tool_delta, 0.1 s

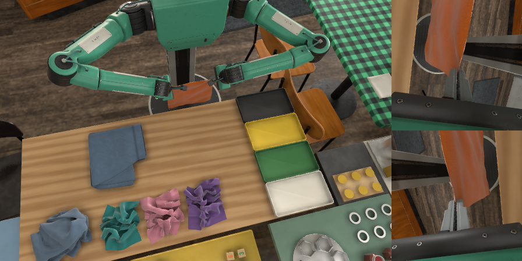R -90 1128 738, 13 82 55, 21 53 -83, 3. L 124 1126 790, -38 82 44, -20 -53 82, 3. Base. Camera 1293, 3 91 41, 100 -3 0

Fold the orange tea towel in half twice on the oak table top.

R502524498501500500501 L500477499499500500501 B500500500
